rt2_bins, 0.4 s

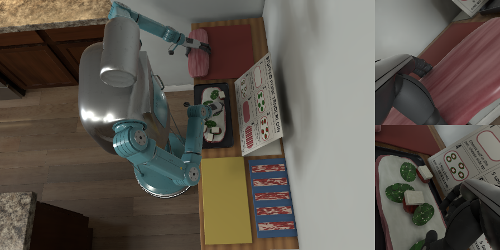R 359 15 918, 0 0 -100, 86 51 0, 26, tips 16 18 107, 16 76 108, 7 43 75. L 332 430 862, 27 -6 -96, -95 16 -28, 96, tips 16 21 118, 22 -111 121, 2 -107 122. Base. Camera 288 -636 2367, -4 39 -92, 99 -11 -9

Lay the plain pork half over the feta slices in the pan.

0 127 147 128 129 128 72 184 128 128 128 128 128 128 128 128 128 128 128 128 128 128 128 0 128 128 128 128 128 128 128 128 128 128 128 128
